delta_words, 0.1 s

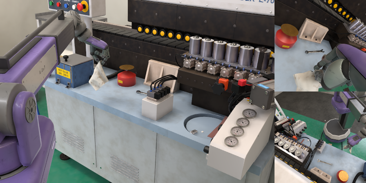R -162 443 1303, 4 100 1, 97 -4 24, 0, tips 16 44 120, 24 57 122, 6 55 122, -8 29 64, -17 31 56. Camera 669, 1 41 91, 100 -2 0

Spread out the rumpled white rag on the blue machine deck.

R left 10 up 8 near 5 ccw 1t501511495i498491497m499494497r499501498l501500501
